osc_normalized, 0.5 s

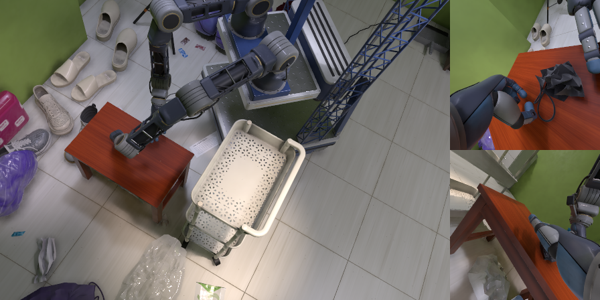R 637 136 348, 7 31 -95, 41 86 31, 25, tips 46 87 62, 22 121 82, 3 129 86, -15 122 82. L 803 179 373, -1 0 -100, -33 94 0, 5, tips 15 -27 89, 15 -52 90, 5 -37 59, -8 -34 53. Camera 794 878 1842, -25 -35 -90, -95 28 16

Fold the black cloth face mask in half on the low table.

[0.000, 0.000, 0.000, 0.000, 0.000, 0.000, 0.38, 0.000, 0.000, 0.000, -0.001, -0.001, 0.008, 0.000, 0.000, 0.000, 0.000, 0.000, 0.000, 0.007, -0.012, -0.026, 0.000, -0.002, 0.056, 0.79, 0.000, 0.019, 0.010, 0.001, -0.019, 0.010, 0.000, 0.001, 0.019, 0.000, 0.000, 0.022]
